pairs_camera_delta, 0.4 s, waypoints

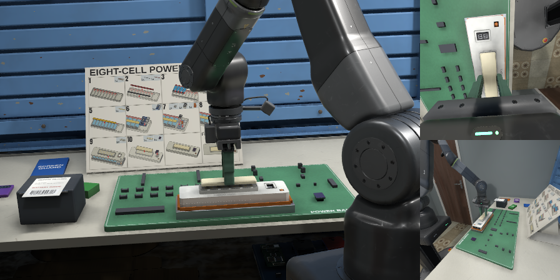R 38 76 1221, 4 97 26, 6 25 -97, 31. Camera 476, -4 -97 -26

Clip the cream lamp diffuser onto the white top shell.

position x=+0 y=+9 z=+2 rotation rx=+0.0 ry=+0.0 rz=+0.1 grip=-13
